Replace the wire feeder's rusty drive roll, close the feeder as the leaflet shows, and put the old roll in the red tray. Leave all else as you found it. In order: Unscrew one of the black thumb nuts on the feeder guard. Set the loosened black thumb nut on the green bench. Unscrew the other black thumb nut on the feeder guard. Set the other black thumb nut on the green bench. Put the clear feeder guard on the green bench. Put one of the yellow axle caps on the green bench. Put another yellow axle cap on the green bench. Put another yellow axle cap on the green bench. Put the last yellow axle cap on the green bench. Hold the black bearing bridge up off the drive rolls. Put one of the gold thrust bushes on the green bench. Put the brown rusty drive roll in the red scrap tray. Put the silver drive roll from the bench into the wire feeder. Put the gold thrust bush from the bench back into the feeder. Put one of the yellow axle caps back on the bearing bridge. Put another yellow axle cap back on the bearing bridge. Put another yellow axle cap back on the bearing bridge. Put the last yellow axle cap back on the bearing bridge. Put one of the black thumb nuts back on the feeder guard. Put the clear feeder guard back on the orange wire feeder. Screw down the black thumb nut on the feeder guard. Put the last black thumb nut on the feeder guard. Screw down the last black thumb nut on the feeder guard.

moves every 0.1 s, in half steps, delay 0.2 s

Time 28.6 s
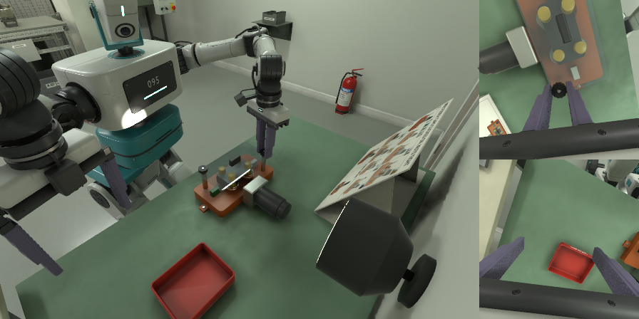C540 R430593307501600501547499588128e360536316 L516615397499600499424500565026e512554474

L500500500500392500500
L500500500500392500500
L498500500500392500500
L498500500500392500500
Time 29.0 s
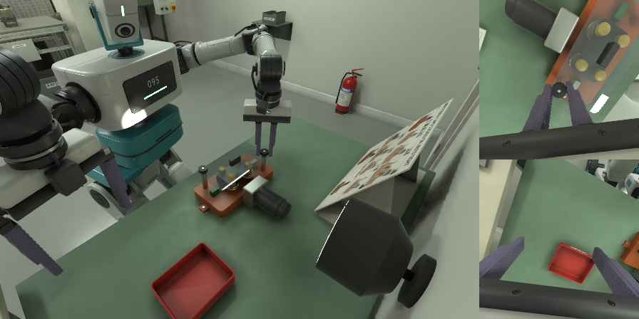C540 R430593307501600501547499588128e360536316 L518615398500600498401500487026e511552474

L500500500500392500500
L500500500500392500500
L500500500500392500500
L500500500500392500500
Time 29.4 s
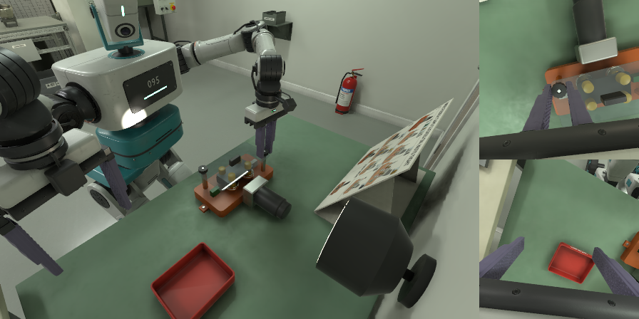C540 R430593307501600501547499588128e360536316 L518615400501600499443500418026e511550474

L500500500500392500500
L500500500500392500500
L500500500500394500500
L500500500500394500500
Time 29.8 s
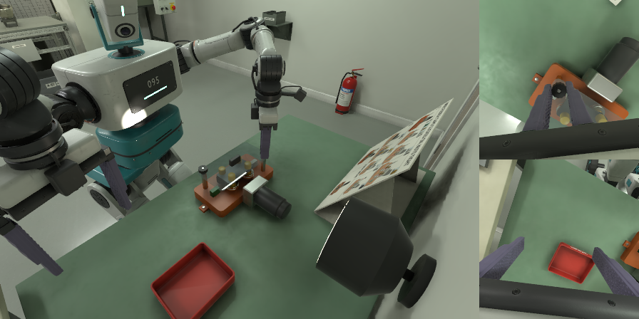C540 R430593307501600501547499588128e360536316 L517615401502600500522500402026e510547474

L500500500500392500500
L500500500500392500500
L500500500500400500500
L500500500500438500500
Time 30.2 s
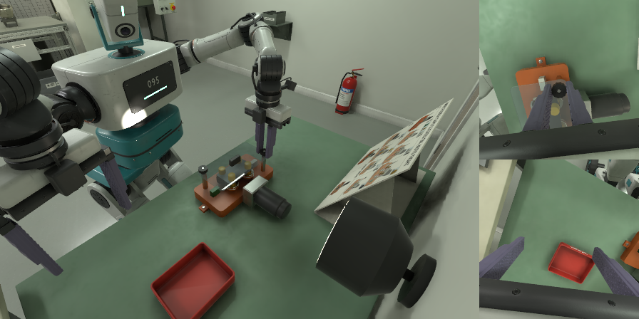C540 R430593307501600501547499588128e360536316 L515615401501600501587500450026e508544473

L500500500500478500500
hold
hold
L500498500
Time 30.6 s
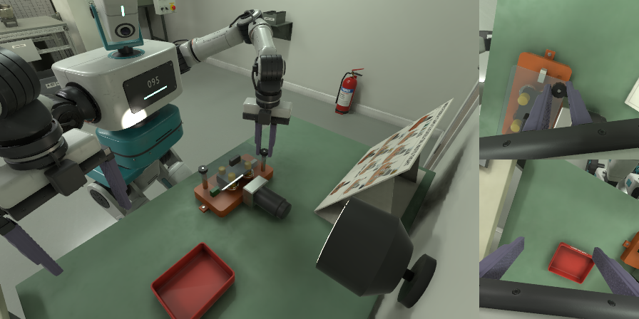C540 R430593307501600501547499588128e360536316 L514615401501600502597500476026e508542473

L500496500
hold
hold
L500500500500500500515
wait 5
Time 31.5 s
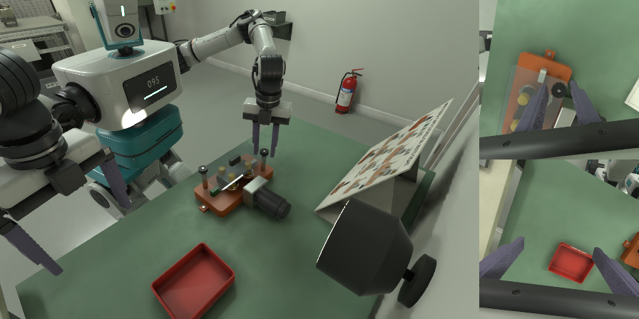C540 R430593307501600501547499588128e360536316 L514615401501600502597500476041e508542473

hold
L500500500500522500500
L500500500500570500500
L500500500500604500500
L500502502500614500500
L500500500500616500500
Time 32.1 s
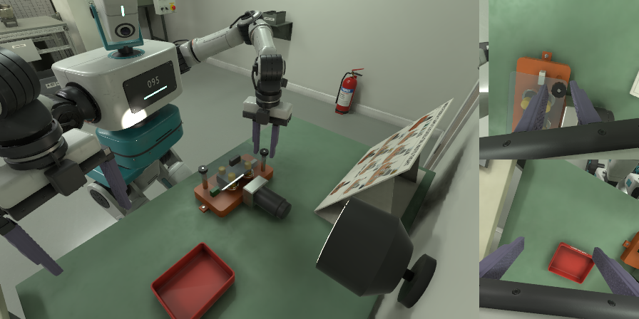C540 R430593307501600501547499588128e360536316 L515615401501600501583500444041e509545474

L500500500500616500500
L500500500500616500500
L500502500500618500500
L500500498500618500500
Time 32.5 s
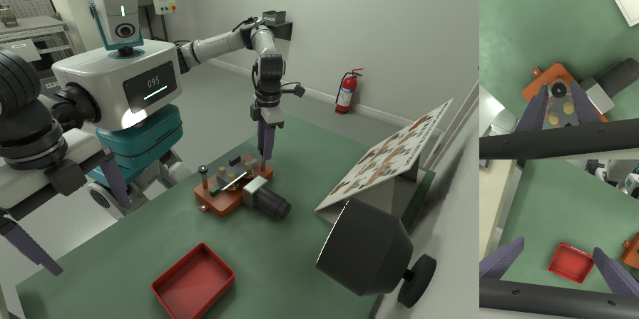C540 R430593307501600501547499588128e360536316 L517615401502600500508500400041e510549474

L500500500500616500500
L500500500500616500500
L500502502500616500500
L500500500498616500500
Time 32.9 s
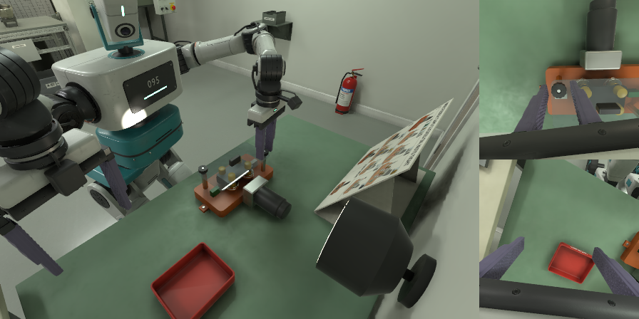C540 R430593307501600501547499588128e360536316 L518615399501600499427500432041e512553474

L500500500500616500500
L500500500500594500500
L500500498500546500500
L500500500500512500500
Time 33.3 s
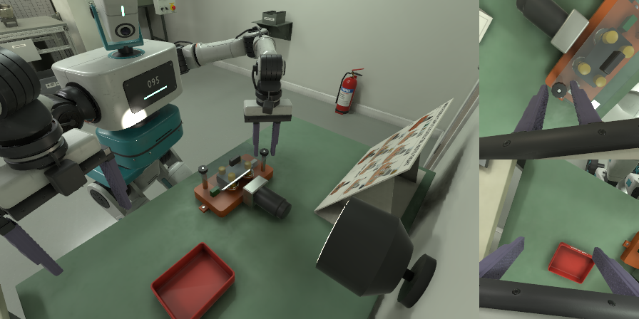C540 R430593307501600501547499588128e360536316 L517615397500600498401500512041e512556474

hold
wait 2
L500500500500500500495
hold
hold
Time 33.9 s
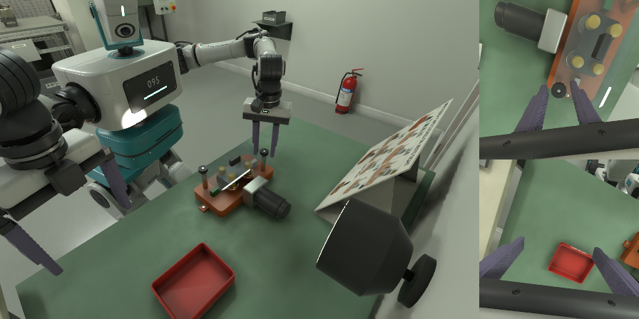C540 R430593307501600501547499588128e360536316 L517615397499600498403500524041e512556474

L500500500500498500495
hold
L500500500500500500495
hold
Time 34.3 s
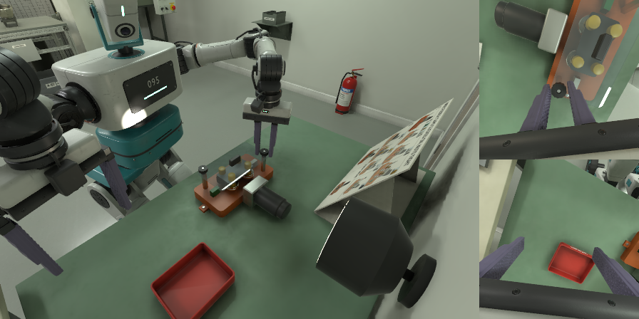C540 R430593307501600501547499588128e360536316 L517615397499600498403500524031e512556474

L500500500500500500495
hold
L500500500500500500495
hold
L500500500500500500504
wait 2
L500500500500480500500
L500500500500440500500
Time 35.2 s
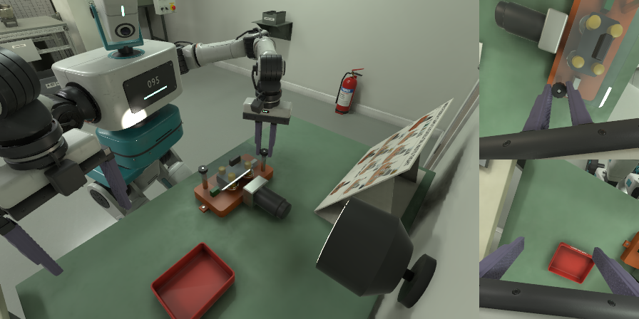C540 R430593307501600501547499588128e360536316 L517615397499600498403500524026e512556474

L500500500500410500500
L500500500500402500500
L500500500500406500500
L500500500500438500500
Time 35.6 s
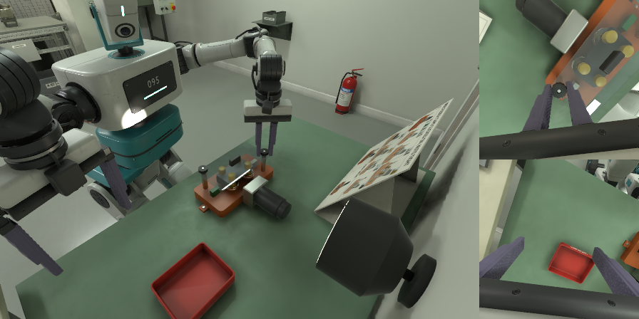C540 R430593307501600501547499588128e360536316 L518615398500600498403500474026e512555474

hold
L500500500500496500500
hold
hold
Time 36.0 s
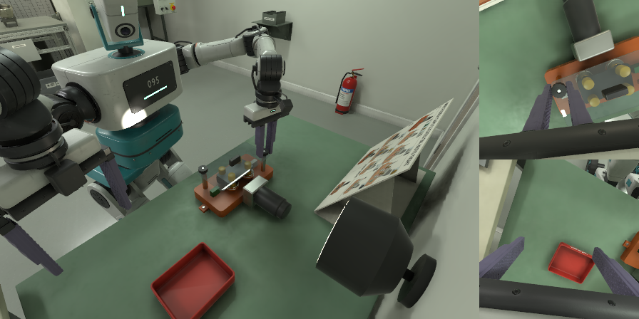C540 R430593307501600501547499588128e360536316 L518615399501600498419500441026e512554474

L500498500
L500496500
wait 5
L500496500500500500515
hold
hold
hold
hold
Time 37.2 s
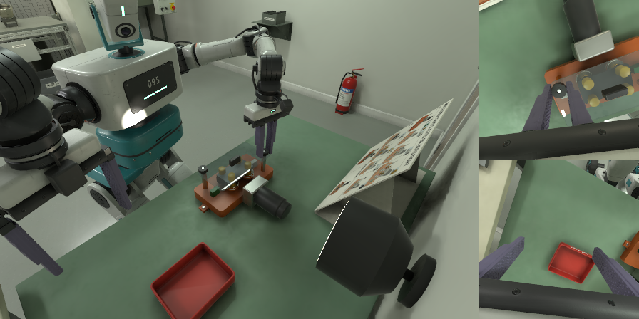C540 R430593307501600501547499588128e360536316 L518615399501600498419500441041e512554474

hold
hold
L500502500500500500497
hold
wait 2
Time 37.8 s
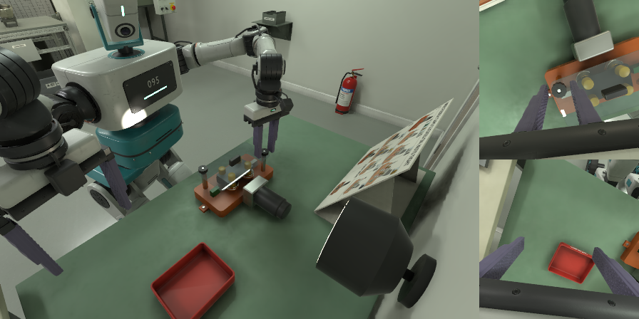C540 R430593307501600501547499588128e360536316 L518615399501600498419500441041e512554474

hold
L500500500500500500497
hold
L500500500500500500497
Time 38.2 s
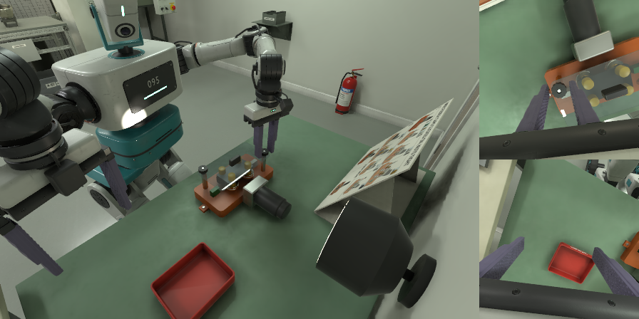C540 R430593307501600501547499588128e360536316 L518615399501600498419500441035e512554474

hold
L500500500500500500497
hold
L500500500500500500497
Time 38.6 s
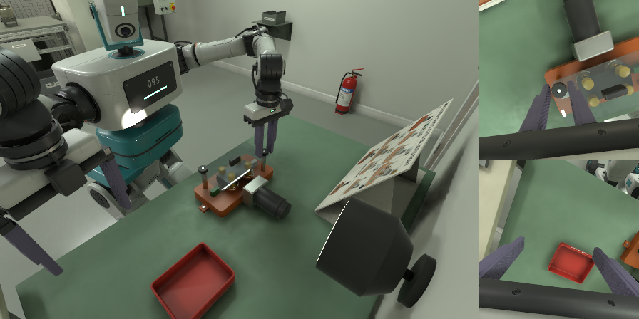C540 R430593307501600501547499588128e360536316 L518615399501600498419500441029e512554474

hold
L500500500500500500497
hold
L500500500500500500497
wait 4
L500500500500494500500
L500500500500478500500
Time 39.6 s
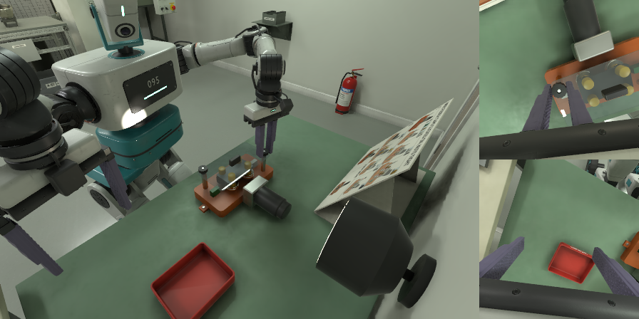C540 R430593307501600501547499588128e360536316 L518615399501600498419500441027e512554474

L500498500500464500500
L500498500500460500500
L500498500500460500500
L500498500500460500500
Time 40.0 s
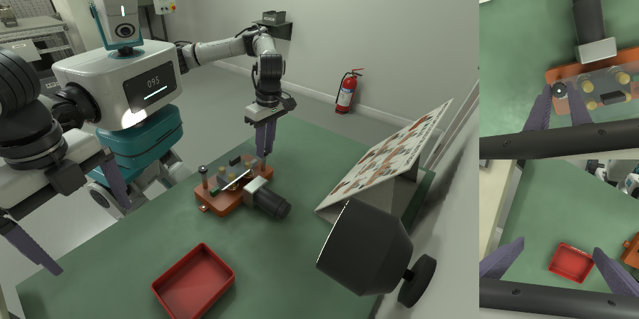C540 R430593307501600501547499588128e360536316 L518615399501600499432500427027e512554474

L500498500500460500500
L500498500500460500500
L500498500500460500500
L500498500500460500500
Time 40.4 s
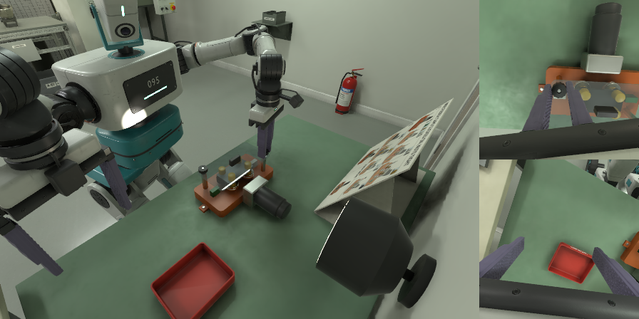C540 R430593307501600501547499588128e360536316 L518615400501600499458500409027e511553474

L500498500500460500500
L500498500500460500500
L500498500500460500500
L500498500500462500500
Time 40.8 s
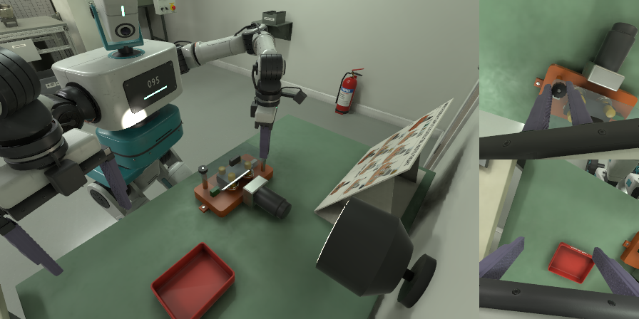C540 R430593307501600501547499588128e360536316 L518615401502600499488500401027e511552474

L500500500500476500500
L500500500500490500500
hold
hold
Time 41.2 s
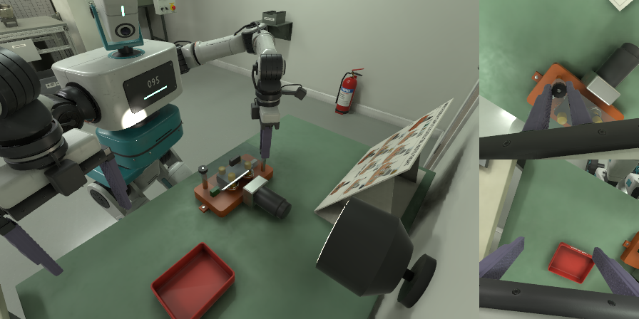C540 R430593307501600501547499588128e360536316 L517615401502600500511500401027e511551474

L500500500500486500500
L500498500500452500500
L500498500500422500500
L500498500500410500500
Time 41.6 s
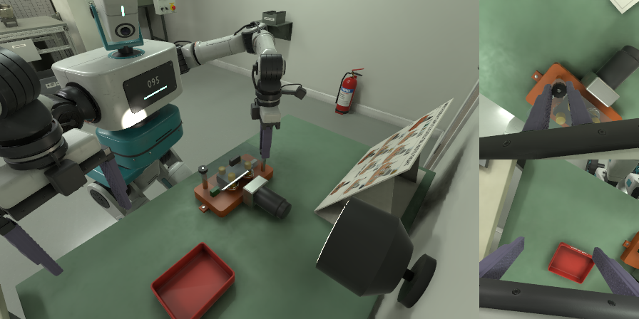C540 R430593307501600501547499588128e360536316 L517615401502600500521500402027e511551474

L500498500500410500500
L500498500500410500500
L500498500500424500500
L500500500500460500500
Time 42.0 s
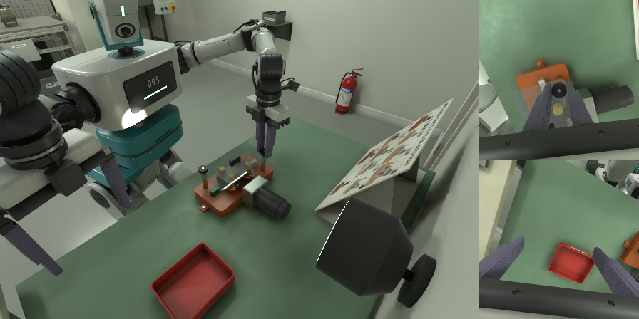C540 R430593307501600501547499588128e360536316 L515615401501600501577500437027e510548474

L500500500500488500500
hold
hold
L500498500500500500500
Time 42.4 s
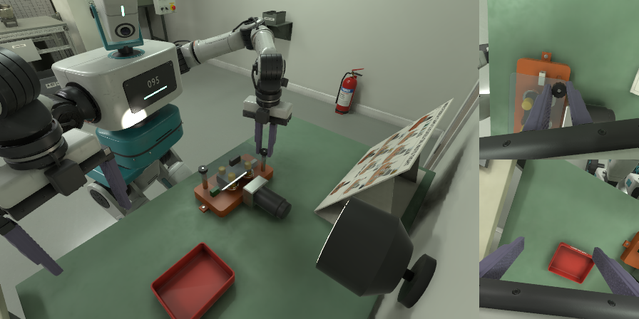C540 R430593307501600501547499588128e360536316 L515615401501600501592500460027e510548474

L500496500
hold
hold
L500500500500500500515
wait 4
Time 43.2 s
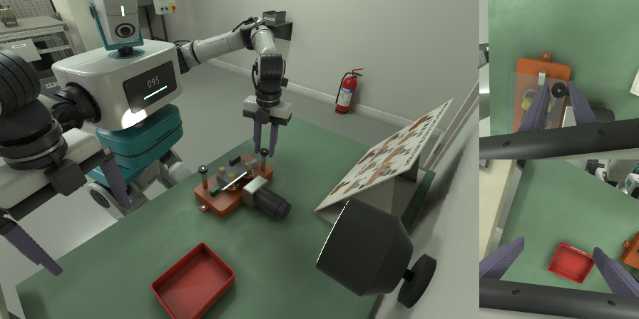C540 R430593307501600501547499588128e360536316 L515615401501600501592500460042e510548474

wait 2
L500500500500526500500
L500500500500574500500
L500500500500606500500
L500500500500616500500
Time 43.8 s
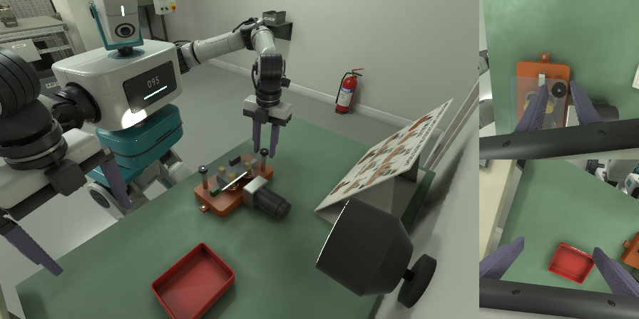C540 R430593307501600501547499588128e360536316 L515615401501600501578500437042e510549474

L500500500500616500500
L500500500500616500500
L500502500500616498500
L500500500500616498500
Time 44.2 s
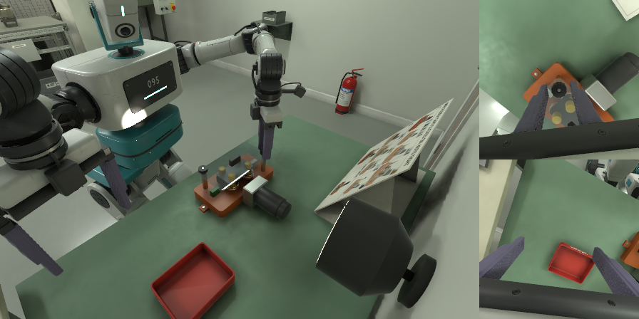C540 R430593307501600501547499588128e360536316 L517615401502600500500500400042e511553474

L500500500500616500500
L500500500500616500500
L502500500500616500500
L500500500500618500500
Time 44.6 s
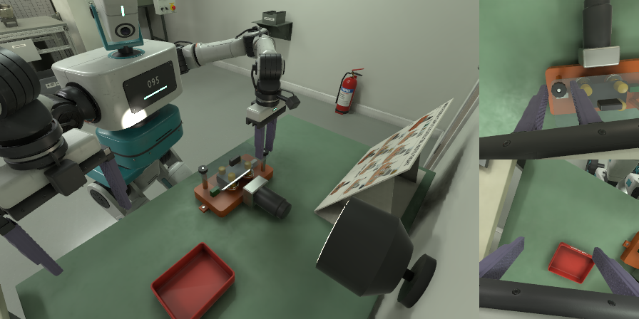C540 R430593307501600501547499588128e360536316 L518615399501600498422500437042e512556474

L498500498500618500500
L500500498500616500500
L500502500500588500500
L500500502500542500500
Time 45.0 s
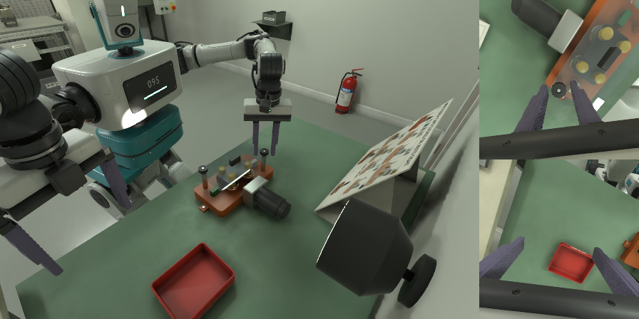C540 R430593307501600501547499588128e360536316 L517615397499600498402500522042e513558474

hold
L500500500
hold
hold
L500500500500500500497
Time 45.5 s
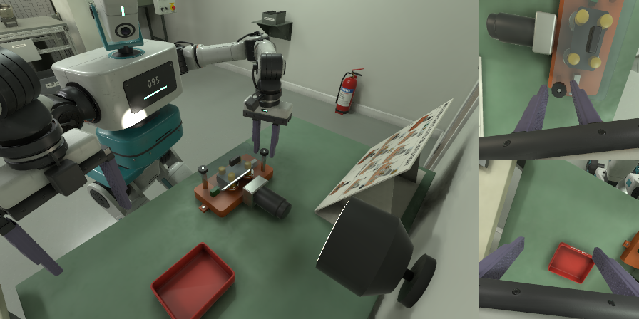C540 R430593307501600501547499588128e360536316 L517615397499600498408500540042e513559474

hold
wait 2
L500500500500500500497
hold
L500500500500500500497
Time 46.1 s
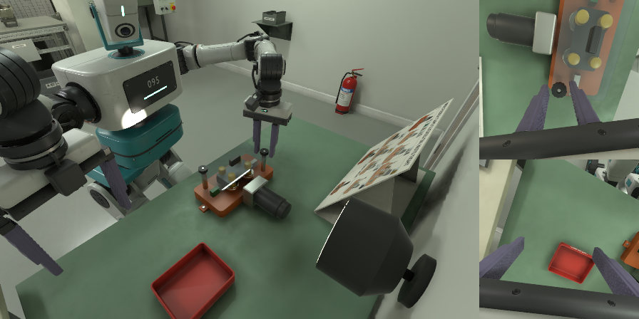C540 R430593307501600501547499588128e360536316 L517615397499600498408500540035e513559474

hold
L500500500500500500497
hold
L500500500500500500497
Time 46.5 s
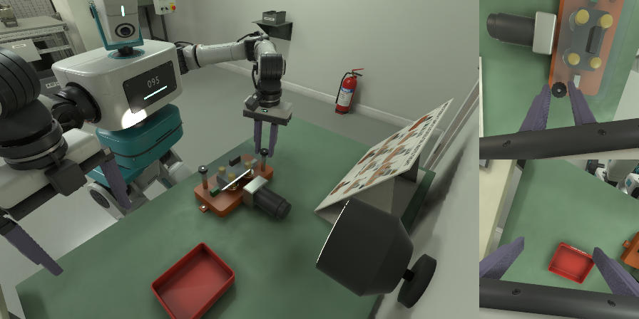C540 R430593307501600501547499588128e360536316 L517615397499600498408500540029e513559474

hold
L500500500500500500497
hold
L500500500500500500497
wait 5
L500500500500474500500
L500500500500430500500
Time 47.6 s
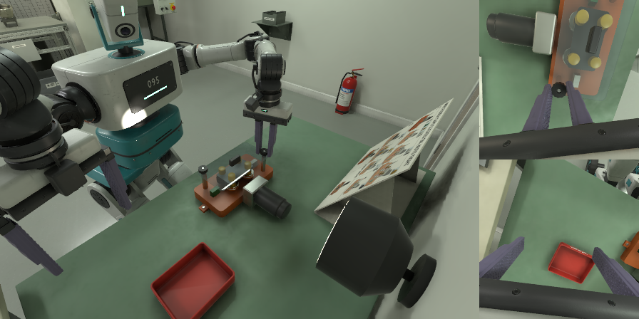C540 R430593307501600501547499588128e360536316 L517615397499600498408500540027e513559474

L500500500500402500500
L500500500500392500500
L500500500500390500500
L500500500500392500500
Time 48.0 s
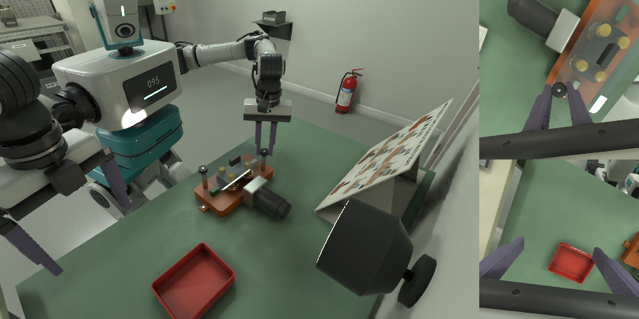C540 R430593307501600501547499588128e360536316 L518615398500600498401500485027e513558474

L500500500500392500500
L500500500500392500500
L500500500500392500500
L500500500500390500500
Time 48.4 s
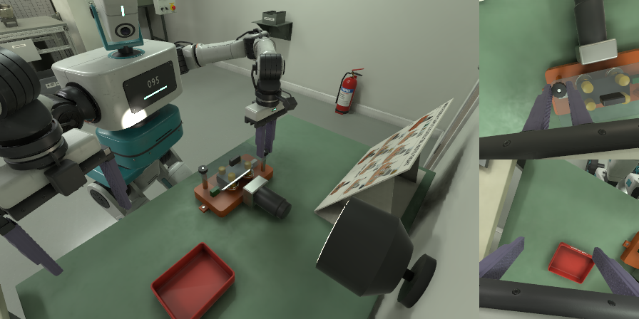C540 R430593307501600501547499588128e360536316 L518615400502600499445500417027e512556474

L500500500500390500500
L500500500500392500500
L500500498500392500500
L500500498500390500500
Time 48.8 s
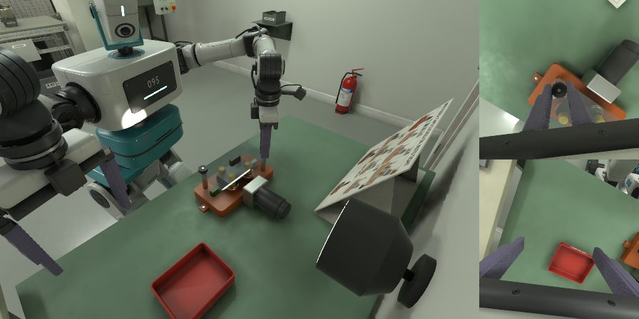C540 R430593307501600501547499588128e360536316 L517615401502600500525500403027e512554474

L500500500498390500500
L500500500498416500500
L500500500500462500500
hold
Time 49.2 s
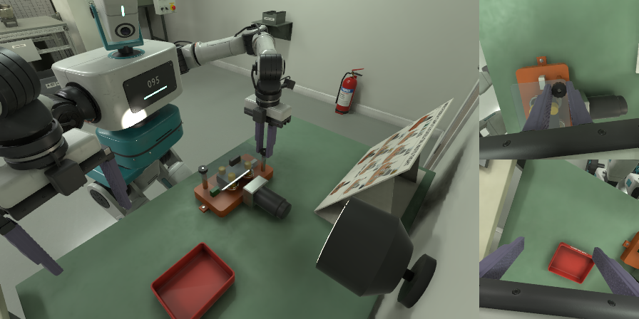C540 R430593307501600501547499588128e360536316 L515615401501600501588499452027e511552474

L500500500500500500500
hold
L500498500
hold
L500496500
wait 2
L500500500500500500515
hold
